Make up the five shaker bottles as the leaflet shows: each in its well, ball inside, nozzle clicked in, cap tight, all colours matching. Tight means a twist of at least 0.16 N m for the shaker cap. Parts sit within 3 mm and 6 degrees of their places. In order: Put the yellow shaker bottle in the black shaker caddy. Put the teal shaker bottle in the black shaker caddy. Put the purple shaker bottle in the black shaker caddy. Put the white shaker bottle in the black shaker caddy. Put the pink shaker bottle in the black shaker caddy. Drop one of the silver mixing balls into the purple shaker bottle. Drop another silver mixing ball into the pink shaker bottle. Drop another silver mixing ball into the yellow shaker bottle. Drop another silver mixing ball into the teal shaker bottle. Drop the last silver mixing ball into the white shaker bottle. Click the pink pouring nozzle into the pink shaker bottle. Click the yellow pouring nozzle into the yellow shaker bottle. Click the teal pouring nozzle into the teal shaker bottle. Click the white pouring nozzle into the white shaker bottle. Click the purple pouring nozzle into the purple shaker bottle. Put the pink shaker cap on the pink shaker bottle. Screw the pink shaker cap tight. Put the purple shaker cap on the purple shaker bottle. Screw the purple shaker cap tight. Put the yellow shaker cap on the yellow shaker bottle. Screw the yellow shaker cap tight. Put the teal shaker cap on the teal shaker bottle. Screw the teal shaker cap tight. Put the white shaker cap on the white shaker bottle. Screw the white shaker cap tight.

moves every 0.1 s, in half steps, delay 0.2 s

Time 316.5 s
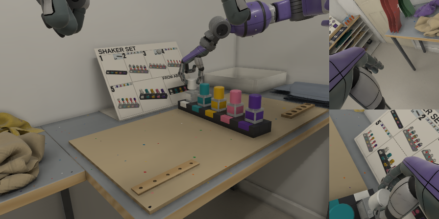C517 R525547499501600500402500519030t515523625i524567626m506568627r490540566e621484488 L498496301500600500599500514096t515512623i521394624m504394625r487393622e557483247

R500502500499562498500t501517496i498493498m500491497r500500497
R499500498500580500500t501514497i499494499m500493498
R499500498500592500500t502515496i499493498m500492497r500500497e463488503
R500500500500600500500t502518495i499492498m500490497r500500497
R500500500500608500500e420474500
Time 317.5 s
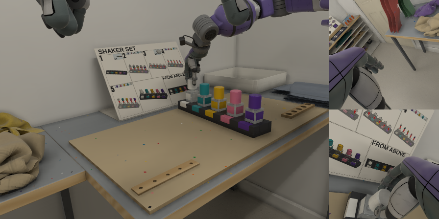C517 R525548499499600500498500600028t514525624i524567625m506569626r490540559e595479486 L498496301500600499599500514096t515512623i521394624m504394625r487393622e557483247

R500500500499610498500
R499500498499608498500r500501499
R499502498499608498500
R499500498499610498500t502511498i499495499m500493498
R500500500500608500500t500503500i500499500m500498500
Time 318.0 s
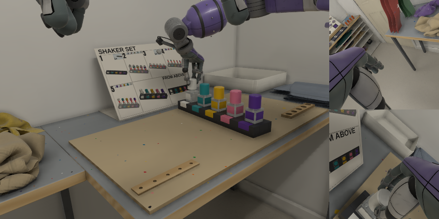C517 R525548500500600500581500559028t514525624i524567625m506569626r490542557e574481477 L498496301500600499599500514096t515512623i521394624m504394625r487393622e558482247

R500500500500594500500t500499500i500501500m500501500r500499501
R500502500500558500500t500499500i500502500m500502500
Rt501498500i500502500m500502500
Rt501498500i500502500m500502500
Rt500494500i499508500m500507500r500500502
